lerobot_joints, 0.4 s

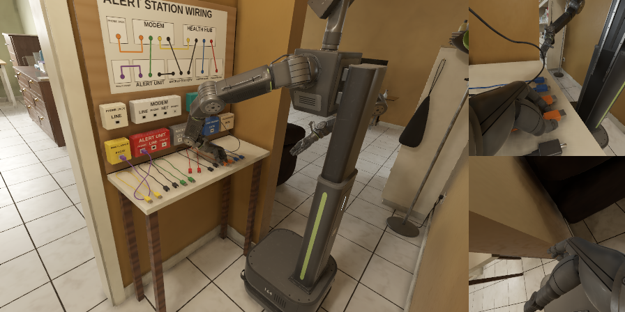R joints -50 42 0 109 97 -33 26, 209 -223 818, -3 94 -33, 70 -21 -68, 81, tips 13 -10 103, 18 89 104, 3 89 105, -11 90 102, -24 88 86. L joints 67 42 -123 63 -29 71 96, 349 246 832, -67 -2 -74, -3 100 0, 5, tips 13 -26 105, 13 -52 106, 5 -36 62, -8 -34 55, -18 -33 50. Torso joints 830. Base. Camera -367 1015 1386, 58 -68 -44, -74 -67 7
{"right_j1.pos": -49.8, "right_j2.pos": 42.4, "right_j3.pos": -0.3, "right_j4.pos": 108.6, "right_j5.pos": 96.8, "right_j6.pos": -33.3, "right_j7.pos": 25.7, "right_grip.pos": 100, "right_thumb_x.pos": 12.6, "right_thumb_y.pos": -10.3, "right_thumb_z.pos": 103.3, "right_index_x.pos": 17.7, "right_index_y.pos": 89.0, "right_index_z.pos": 104.3, "right_middle_x.pos": 3.3, "right_middle_y.pos": 89.5, "right_middle_z.pos": 105.3, "right_ring_x.pos": -10.5, "right_ring_y.pos": 89.9, "right_ring_z.pos": 102.2, "right_little_x.pos": -23.7, "right_little_y.pos": 87.9, "right_little_z.pos": 85.8, "left_j1.pos": 66.9, "left_j2.pos": 41.8, "left_j3.pos": -122.9, "left_j4.pos": 63.1, "left_j5.pos": -29.3, "left_j6.pos": 71.2, "left_j7.pos": 96.2, "left_grip.pos": 7, "left_thumb_x.pos": 12.8, "left_thumb_y.pos": -26.3, "left_thumb_z.pos": 105.0, "left_index_x.pos": 13.1, "left_index_y.pos": -52.1, "left_index_z.pos": 105.9, "left_middle_x.pos": 5.4, "left_middle_y.pos": -36.5, "left_middle_z.pos": 61.9, "left_ring_x.pos": -8.3, "left_ring_y.pos": -33.7, "left_ring_z.pos": 55.5, "left_little_x.pos": -17.9, "left_little_y.pos": -32.9, "left_little_z.pos": 50.0, "t1.pos": 830.3, "forward.pos": 0.0, "left.pos": 0.0, "turn_left.pos": 0.0}

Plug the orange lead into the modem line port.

{"right_j1.pos": -49.8, "right_j2.pos": 42.4, "right_j3.pos": -0.3, "right_j4.pos": 108.6, "right_j5.pos": 96.8, "right_j6.pos": -33.3, "right_j7.pos": 25.7, "right_grip.pos": 100, "right_thumb_x.pos": 12.5, "right_thumb_y.pos": -10.3, "right_thumb_z.pos": 103.3, "right_index_x.pos": 17.8, "right_index_y.pos": 89.0, "right_index_z.pos": 104.3, "right_middle_x.pos": 3.3, "right_middle_y.pos": 89.5, "right_middle_z.pos": 105.3, "right_ring_x.pos": -10.6, "right_ring_y.pos": 89.9, "right_ring_z.pos": 102.2, "right_little_x.pos": -23.7, "right_little_y.pos": 87.8, "right_little_z.pos": 85.8, "left_j1.pos": 69.8, "left_j2.pos": 44.2, "left_j3.pos": -123.4, "left_j4.pos": 67.9, "left_j5.pos": -30.3, "left_j6.pos": 70.6, "left_j7.pos": 98.4, "left_grip.pos": 0, "left_thumb_x.pos": 14.9, "left_thumb_y.pos": -46.2, "left_thumb_z.pos": 96.9, "left_index_x.pos": 16.8, "left_index_y.pos": -32.9, "left_index_z.pos": 97.4, "left_middle_x.pos": 5.4, "left_middle_y.pos": -36.5, "left_middle_z.pos": 58.9, "left_ring_x.pos": -8.3, "left_ring_y.pos": -33.7, "left_ring_z.pos": 52.1, "left_little_x.pos": -17.0, "left_little_y.pos": -32.9, "left_little_z.pos": 47.4, "t1.pos": 830.3, "forward.pos": 0.1, "left.pos": 0.0, "turn_left.pos": 0.0}
